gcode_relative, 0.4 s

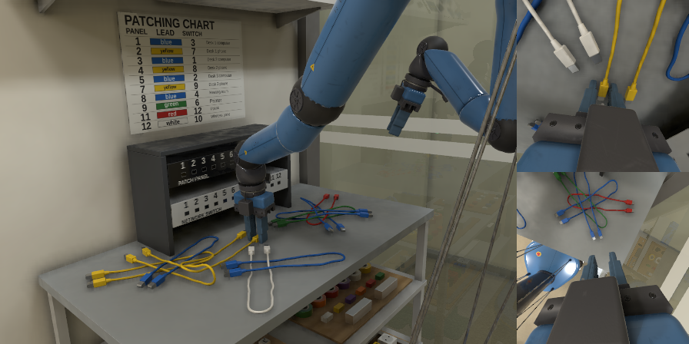R 384 -339 261, 39 7 -92, 56 -81 17, 24. L 571 32 13, 1 -9 -100, 99 15 0, 24. Base. Camera -139 761 437, 67 -70 -24, -73 -69 -4

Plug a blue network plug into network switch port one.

T2 G91 G1 X0.0 Y-0.2 Z-0.3 A0.0 B0.0 C0.0 S0.4
